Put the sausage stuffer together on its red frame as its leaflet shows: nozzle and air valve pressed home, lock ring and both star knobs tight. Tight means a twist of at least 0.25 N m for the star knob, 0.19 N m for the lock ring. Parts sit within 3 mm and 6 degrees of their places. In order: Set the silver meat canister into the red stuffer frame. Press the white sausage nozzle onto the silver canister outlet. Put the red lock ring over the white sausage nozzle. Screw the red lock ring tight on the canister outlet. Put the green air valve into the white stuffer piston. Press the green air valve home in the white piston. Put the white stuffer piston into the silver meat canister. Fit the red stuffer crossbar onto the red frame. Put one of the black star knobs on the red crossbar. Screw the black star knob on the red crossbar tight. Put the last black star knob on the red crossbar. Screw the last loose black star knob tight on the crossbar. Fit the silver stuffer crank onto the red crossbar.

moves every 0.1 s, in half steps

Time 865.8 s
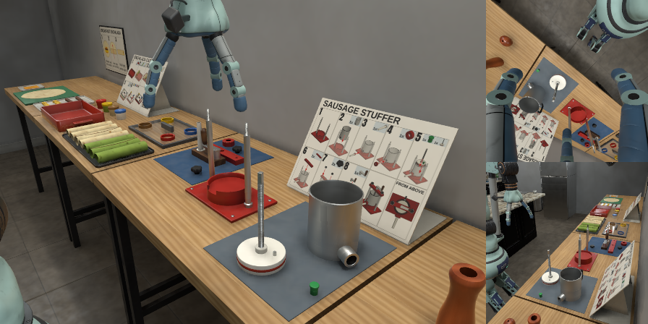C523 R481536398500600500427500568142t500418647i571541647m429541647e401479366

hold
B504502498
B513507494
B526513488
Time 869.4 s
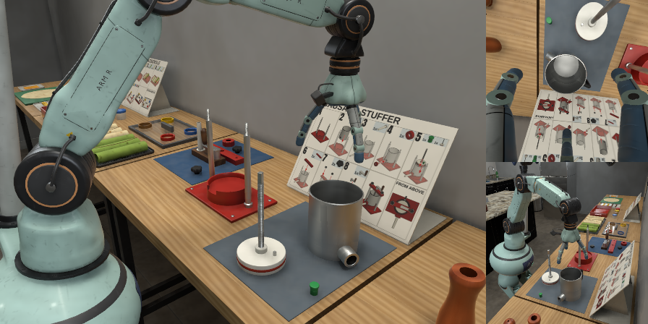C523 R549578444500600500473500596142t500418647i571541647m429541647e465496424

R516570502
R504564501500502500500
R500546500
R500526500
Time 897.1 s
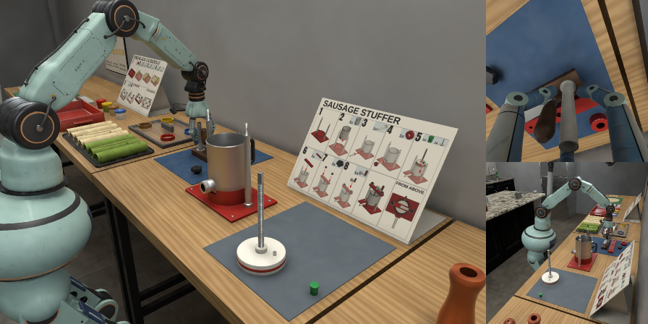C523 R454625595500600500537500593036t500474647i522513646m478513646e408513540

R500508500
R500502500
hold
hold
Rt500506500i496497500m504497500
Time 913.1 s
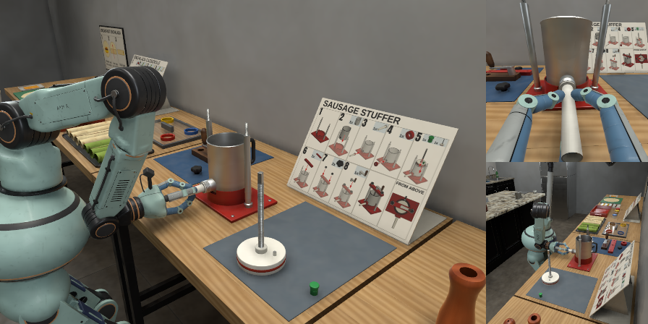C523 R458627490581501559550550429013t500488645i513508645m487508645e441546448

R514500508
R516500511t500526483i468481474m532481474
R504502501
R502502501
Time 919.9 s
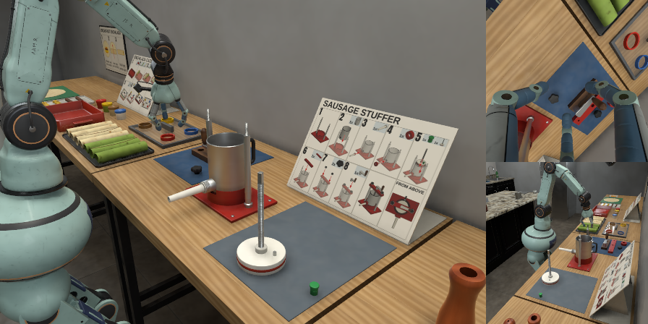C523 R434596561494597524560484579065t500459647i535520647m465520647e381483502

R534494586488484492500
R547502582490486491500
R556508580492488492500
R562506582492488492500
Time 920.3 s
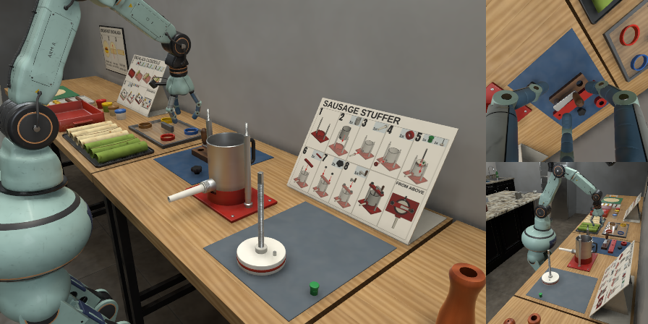C523 R444597579498599515550488586065t500459647i535520647m465520647e391489515

R564504583492488492500
R568506582493488490500
R571508580493488490500
R566514575494490492500
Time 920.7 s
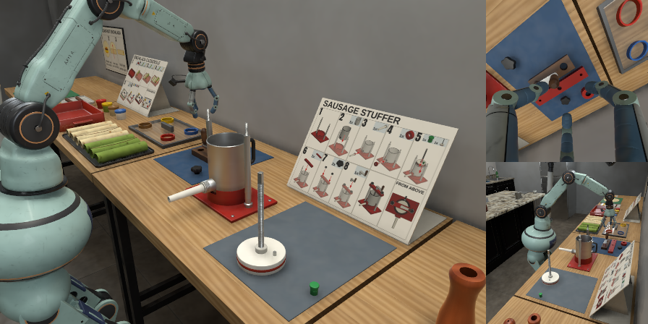C523 R459598597503600509541491591065t500459647i535520647m465520647e402501529

R559522571496492493500
R555540563498494493500
R552558558497496495500
R547572553
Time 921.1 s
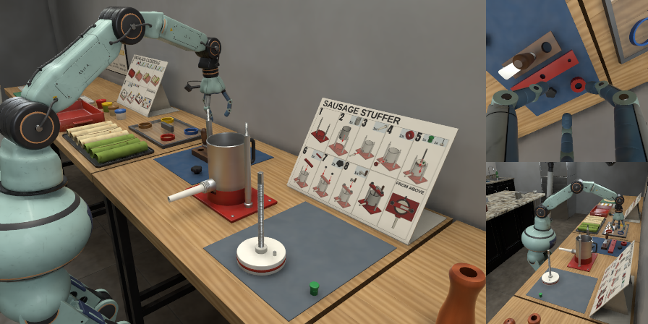C523 R470608610506600505537493593065t500459647i535520647m465520647e411519542

R540580549
R536574541
R532560534
R524542525
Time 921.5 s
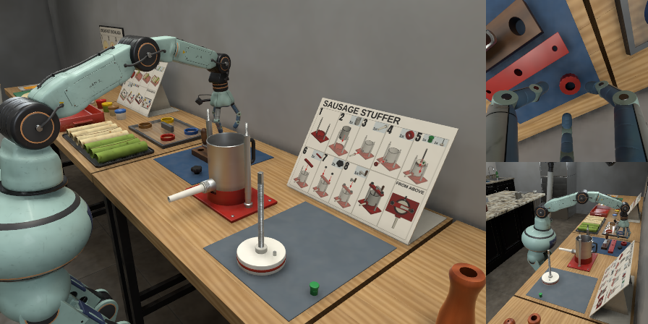C523 R477621618506600505537493593065t500459647i535520647m465520647e418539551

R514528516
R506514508
hold
hold
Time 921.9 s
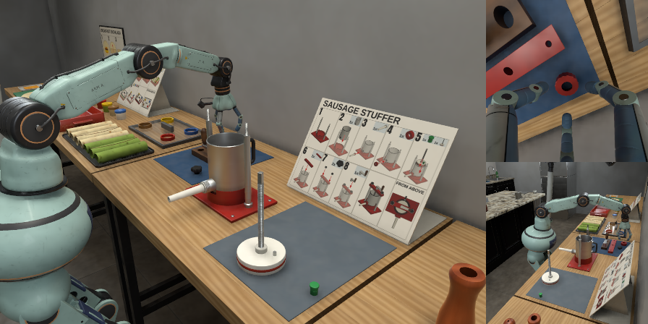C523 R479624620506600506537492592065t500459647i535520647m465520647e419546552

R502504501i499499499m501499499
R502510501t500506499i492495498m508495498
R502520501t500503500i498499500m502499500
R504528499499498502500t500508499i490494498m510494498
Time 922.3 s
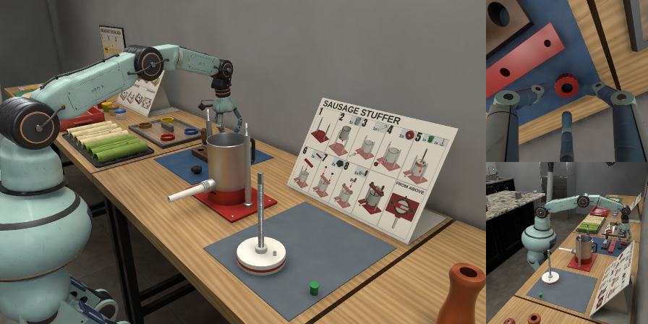C523 R479627621506600506537492592056t500463646i531518646m469517646e419547553

R504536501t500500501i502501501m498501501
R506538502499500502500
R504536501
R504530501
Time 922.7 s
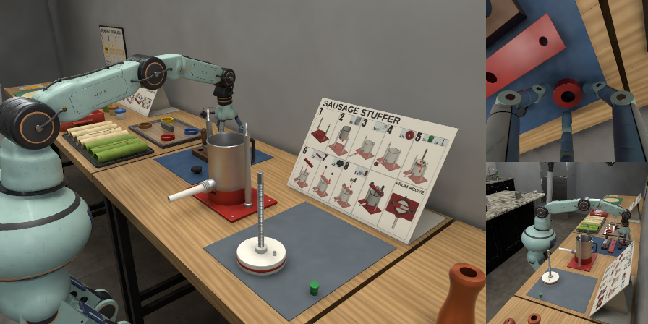C523 R480635621505600505537493593058t500463647i532518647m468518647e421554554

R501520502
R502514501
R502506501
hold
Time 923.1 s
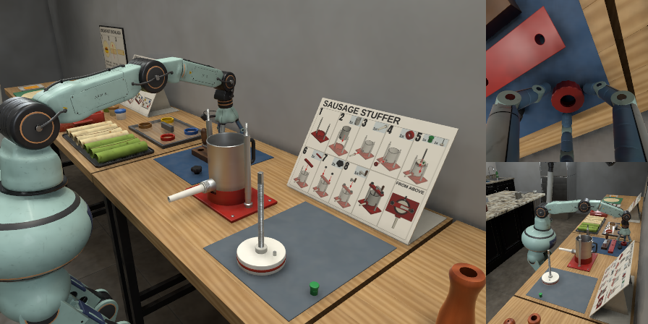C523 R480638621505600505537493593058t500463647i532518647m468518647e421557554

R500500500499500502500
hold
hold
Rt500507500i494497500m506497500
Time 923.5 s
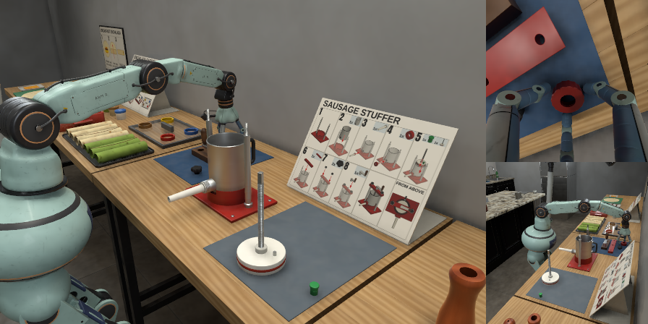C523 R480638621504600505537494593058t500463647i532518647m468518647e421558554

Rt500503499i497499499m503499499
Rt500510497i488493496m512493496
Rt500506500i498499500m505497500
Rt500499501i501500501m500500501
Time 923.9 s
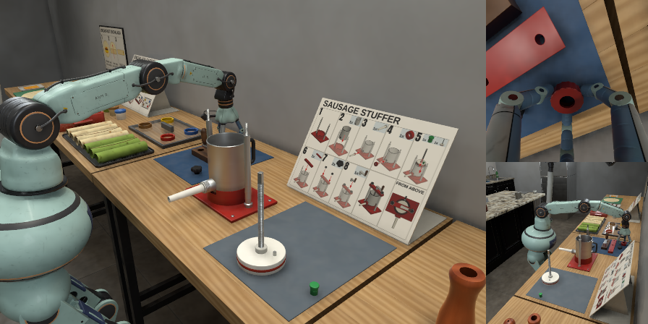C523 R480638621504600505537494593048t500468647i528517646m473516646e421558554

Rt500507498i491494498m508496498
Rt500515494i479487491m518489492
Rt500522491i472484486m526485487
Ri474484486
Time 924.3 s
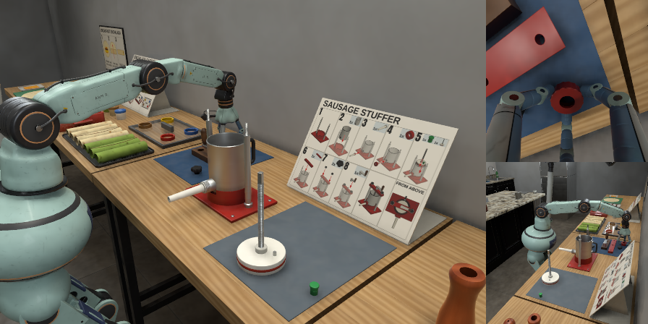C523 R480638621504600505537494593044t500470646i526516646m474514646e421558554

Ri475484487
hold
Rm525487488
hold
R500498500
R500488500
R500474500
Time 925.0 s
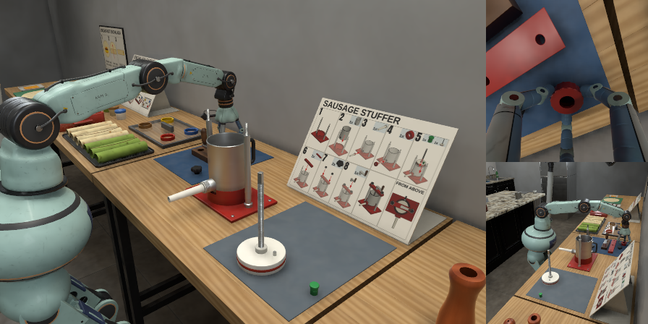C523 R480637621504600505537494593044t500470646i526516646m474514646e421558554

R497456497
R490436493
R481420486
R473412478
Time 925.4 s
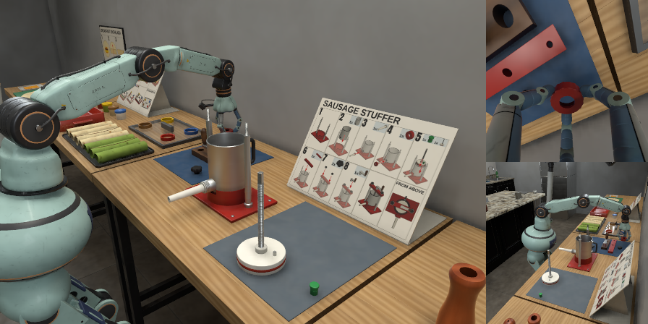C523 R478624619504600505537493593044t500470646i526516646m474514646e419545552

R468412468
R461418462
R452428455i476484488m525488488
R446438447501504502500
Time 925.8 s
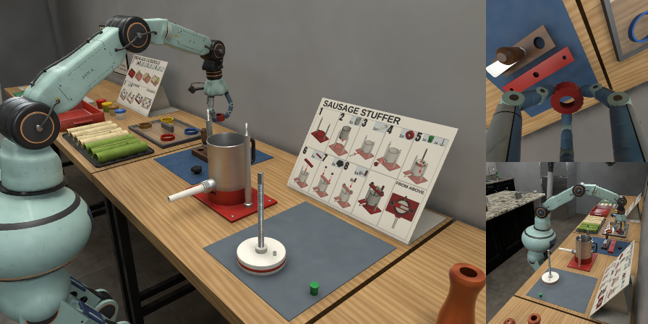C523 R470607611504600506537493593044t500470646i526516646m474514646e412522544

R443458438505506505500
R443472430505508505500
R438486424506510508500
R435492421508512508500
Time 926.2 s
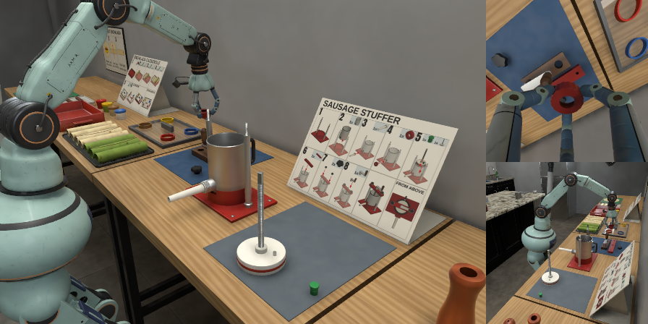C523 R457600597501599510543490590044t500470646i526516646m475515646e403503531

R435494421508512508500
R433492421506510508500
R436496426506510508500
R437500430508510508500
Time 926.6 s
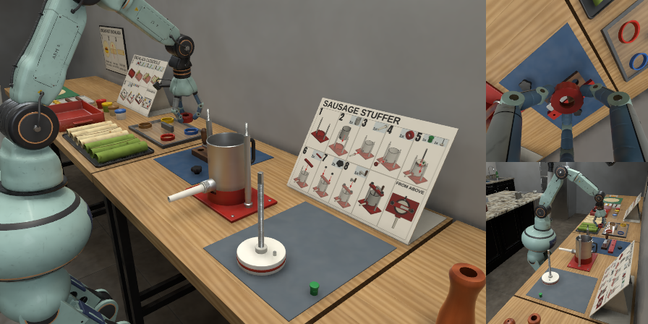C523 R443599580498599516551487585044t500470646i526516646m475515646e393491517

R440500427510512509500
R446498420510514509500
R462500414512516508500
R478506410516518509500
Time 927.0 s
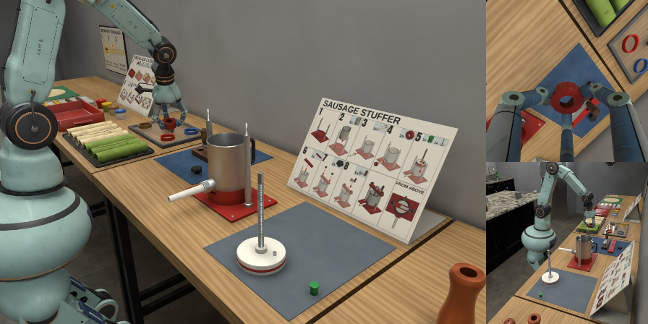C523 R433599565495597524559484579044t500470646i526516646m475515646e383484504

R493512400520520510500
R501514392520522510500
R503516393520524510500
R502516397522524510500
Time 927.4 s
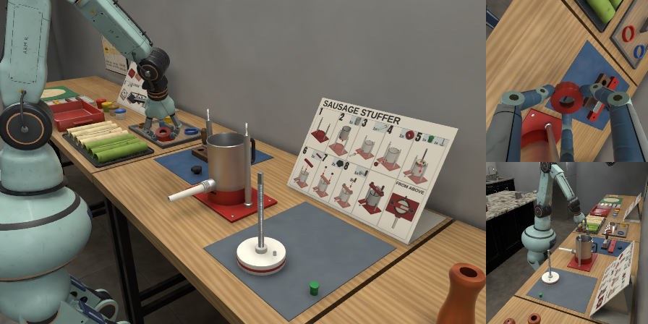C523 R432601540493590542574476563044t500470646i526516646m475515646e379481497

R504518397522524510500i476483488
R505516402520522510500
R503510437513514506500
hold
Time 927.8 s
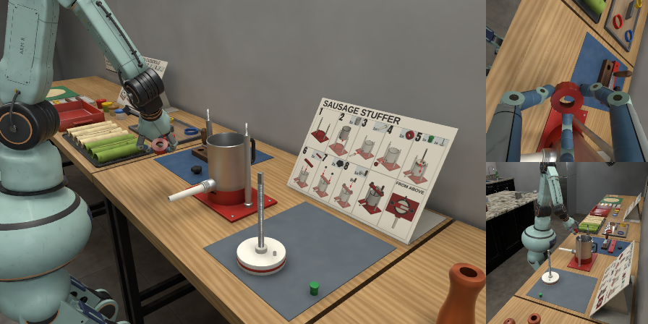C523 R433604522495582556584473547044t500470646i527515646m475515646e384482493

hold
R499500502
R502500494500502500500
R502504463509510505500
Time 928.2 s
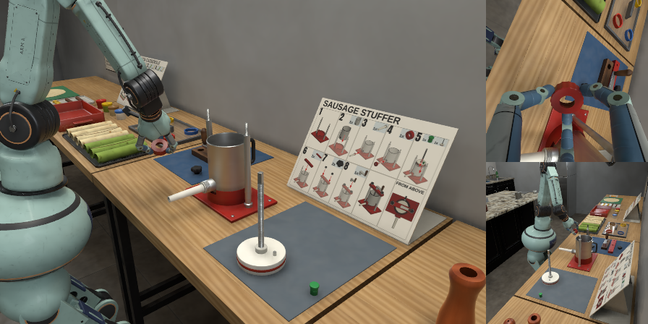C523 R433604521496583556584473547044t500470646i527515646m475515646e385482493

R503508432518518511500
R504512426521524514500
R505514439520524516500
R502514455519522520500
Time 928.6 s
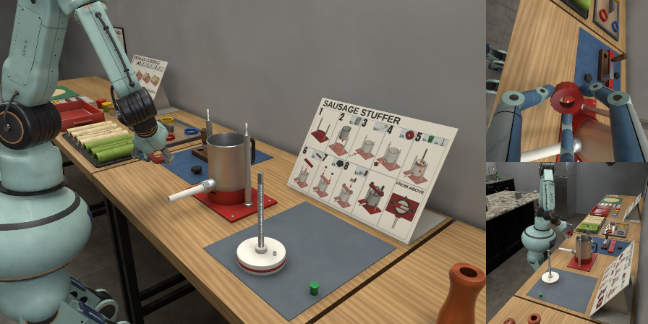C523 R434606509498575567592475531044t500470646i527515646m475515646e395486485

R503512468519520522500
R503512474519520522500
R501512475519522522500
R499510475521522522500
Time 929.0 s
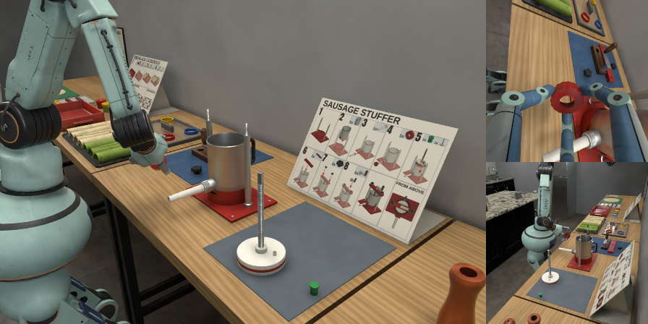C523 R434608502498564577598487513044t500470646i527515646m475515646e405491476

R499510473521520522500
R499512473519520522500
R499512475519522522500
R501510475521522522500
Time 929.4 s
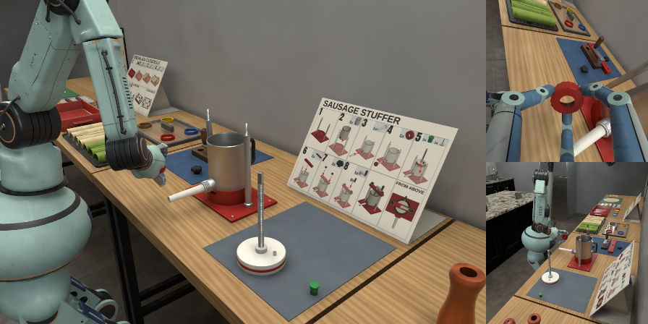C523 R434610497501552586600504497044t500470646i527515646m475515646e413498465

R501510473521520522500
R501512475519520522500
R500512477519522522500
R500510479519522520500i475485488
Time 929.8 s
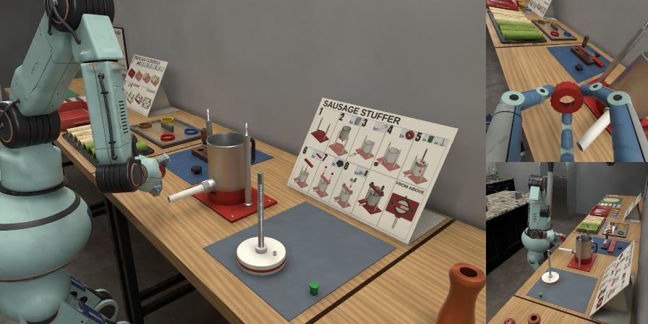C523 R435612491509538592595525481044t500470646i527515646m475515646e417505455

R500510477519522520500
R498510477519520522500
R498510477521520522500
R498510477521522522500
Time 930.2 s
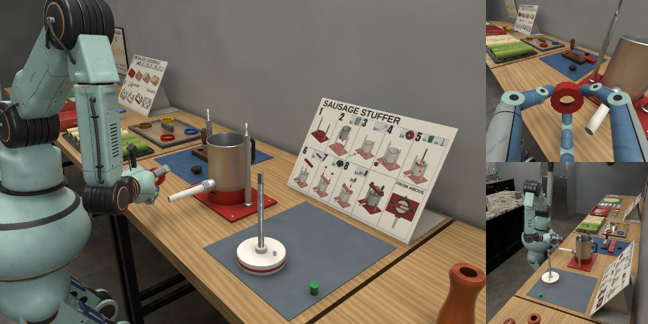C523 R435614486518526595586543472044t500470646i527516646m475515646e419513445

R499510475519522522500
R499510475519520522500
R499512475521520522500
R500512477521522522500
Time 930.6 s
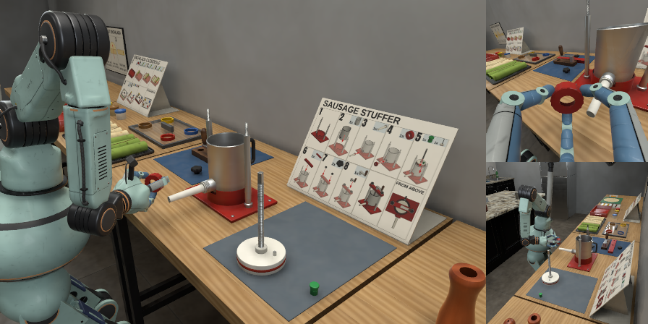C523 R435616480530516594572561467044t500470646i527516646m475515646e419520435

R499512481519522522500
R499512487519522522500
R500514492519522522500
R501514496519522522500
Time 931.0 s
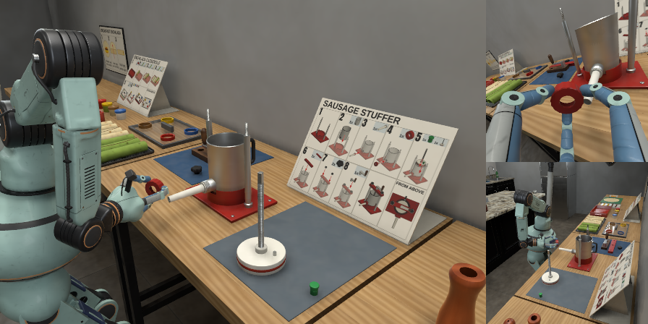C523 R436619477543509590554577466044t500470646i527516646m475515646e418527428

R501514496519520520500
R501512496519520520500
R501512496521522522500
R501512498521522522500
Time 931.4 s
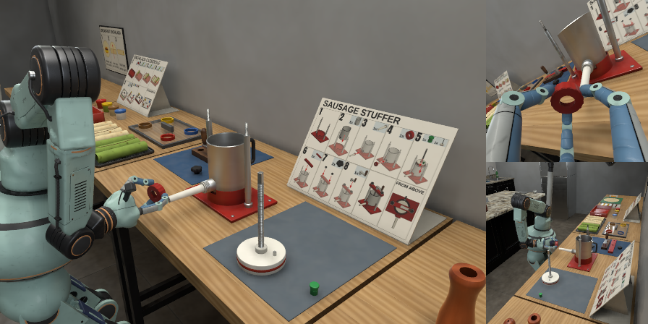C523 R436621476556504583535589472044t500470646i527516646m475515646e418533423

R501512498519520522500
R501512498519520522500
R501512498519522522500
R501512498519522522500
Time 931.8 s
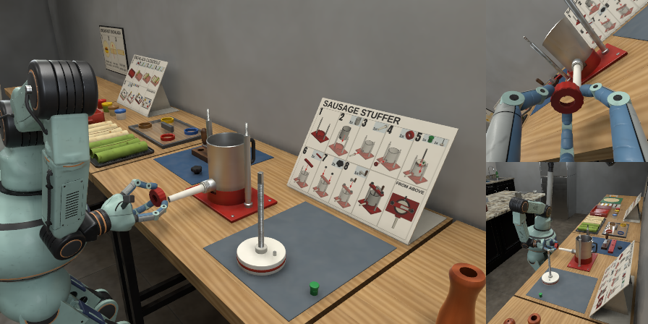C523 R437624475568503574516597481044t500470646i527516646m475515646e417538419

R501512498519520522500
R501510498517518519500
R501508498514516516500
R501506498511512513500
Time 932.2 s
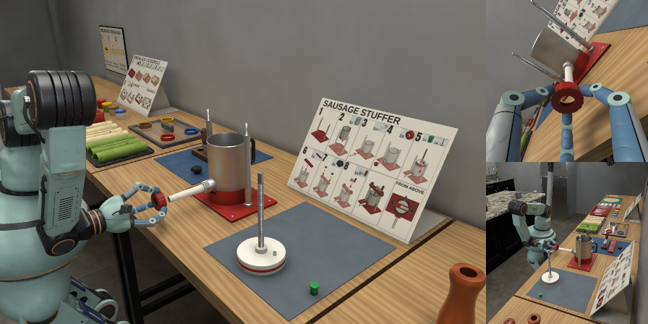C523 R437626474576505564499600493044t500470646i527516646m475515646e416542417

R501504498506508508500
hold
hold
hold
R503500503
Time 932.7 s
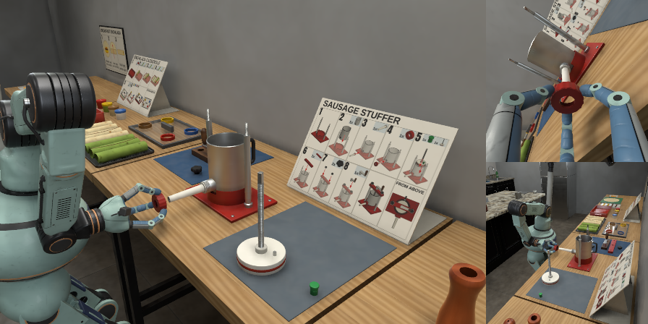C523 R438627474579506562495600496044t500470646i527516646m475515646e416543417

R509500507
R510500507
R510502507
R509502507
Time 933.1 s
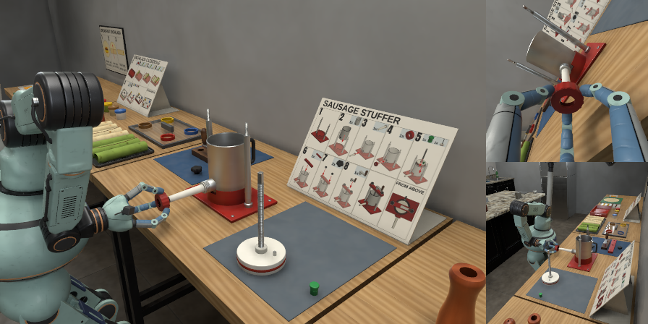C523 R439627475578506562495600495044t500470646i527516646m475515646e419543419

R509500507
R509500505
R511500505
R510500507
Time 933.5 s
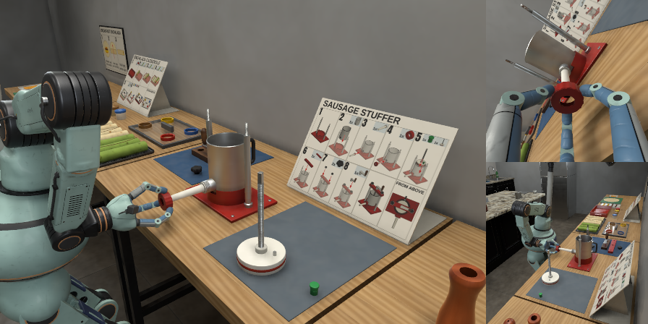C523 R441627477578506562495600495044t500470646i527516646m475515646e422543422

R510500507
R510500507
R510500507
R510502507
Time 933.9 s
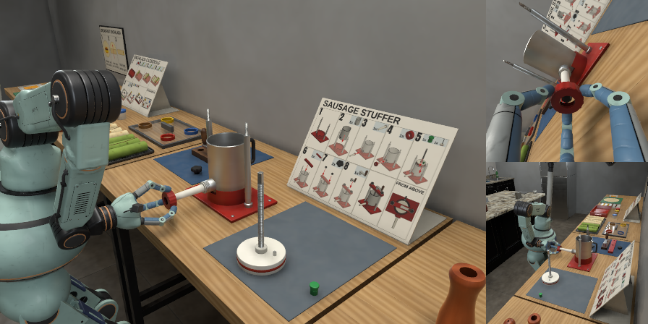C523 R444627479578506562495600495044t500470646i527516646m475515646e425543425

R509500507
R509500507
R509500505
R509500505
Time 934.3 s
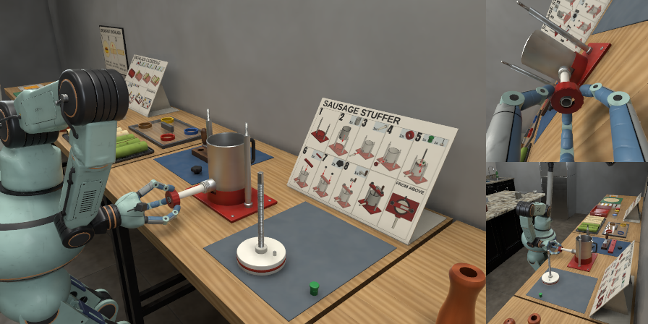C523 R446627480578506562495600496044t500470646i527516646m475515646e427543428

R509500507
R509498507
R509498507
R509500507502500501500
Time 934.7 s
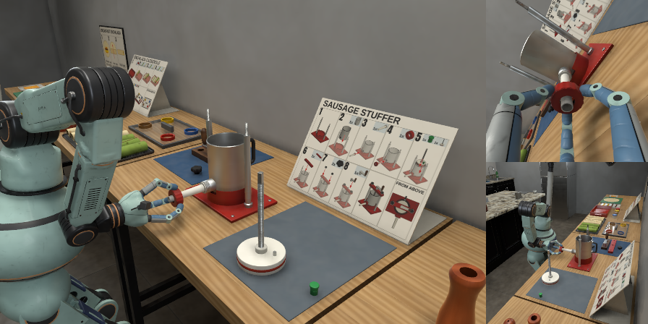C523 R448627481578506562495600495044t500470646i527516646m475515646e429543430

R510500507
R510500507
R508500508
R508500508
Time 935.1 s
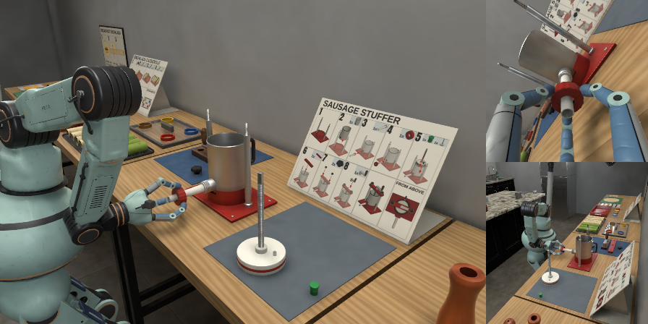C523 R450627483578506562495600496044t500470646i527516646m475515646e432543434

R509500507
R510500507i476484487m524487488
R509500507
R509500507
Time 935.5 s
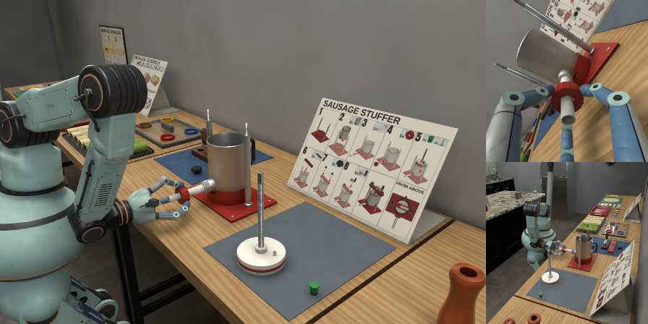C523 R452627484578506562495600496044t500470646i527515646m475515646e434543437

R509500507
R509500507
R509500507
R509500507
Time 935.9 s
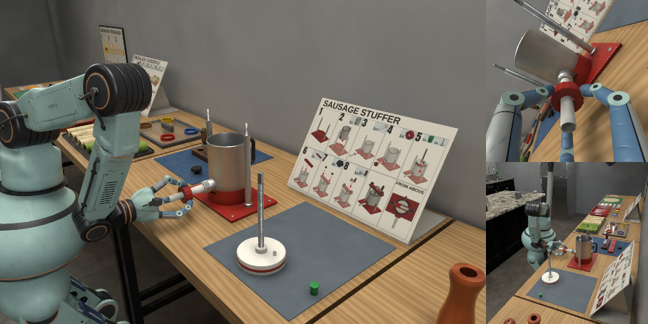C523 R454627486578506562495600496044t500470646i527515646m475515646e435543439

R510498507
R511498505
R507500504
hold
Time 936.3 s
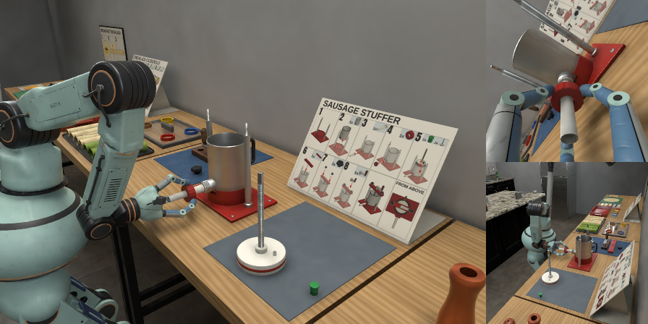C523 R456627487578506562495600496044t500470646i527515646m475515646e437542442

hold
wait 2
R502500501
R505500504
R509500507
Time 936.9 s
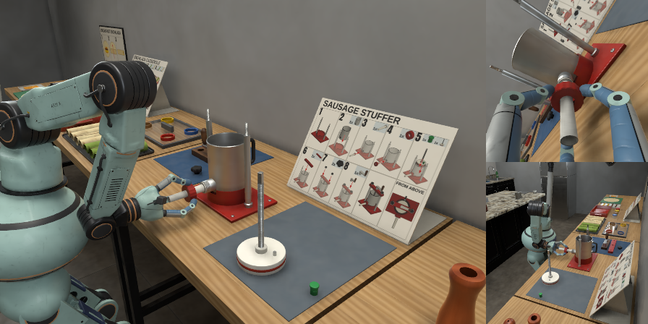C523 R456627488578506562495600496044t500470646i527515646m475515646e437542443

R510500507
R510500507
R509500507
R509500507
